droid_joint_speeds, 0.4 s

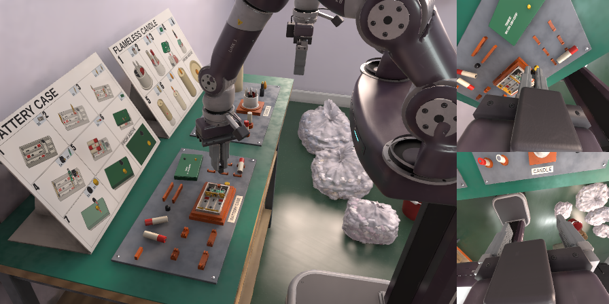R joints 29 -4 26 128 0 30 -29, 276 -309 998, 0 0 -100, 0 -100 0, 94. L joints -21 40 20 93 1 27 -36, 444 41 873, 0 -1 -100, -83 -56 1, 11. Torso joints 724. Camera 295 755 1418, 14 -80 -58, -98 -18 0

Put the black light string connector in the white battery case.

[0.00, -0.02, 0.02, -0.02, 0.00, 0.01, 0.00, 0.00, 0.15, -0.04, 0.03, 0.11, 0.03, -0.12, -1.51, 1.00, -0.002]
